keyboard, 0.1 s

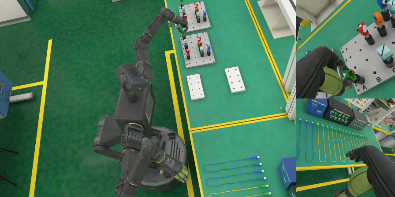R -129 1418 495, 0 100 0, 88 0 -48, 96, tips 15 -12 123, 21 106 124, 4 106 125, -13 107 122, -28 104 102. L -47 1648 1641, 0 100 0, -100 0 -8, 8, tips 15 -31 124, 16 -63 125, 7 -45 63, -10 -43 56, -22 -42 51. Camera 1750, -16 83 54, 98 19 0

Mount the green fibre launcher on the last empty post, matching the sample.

L> x1 thumb -1 8 2 index -1 -7 2
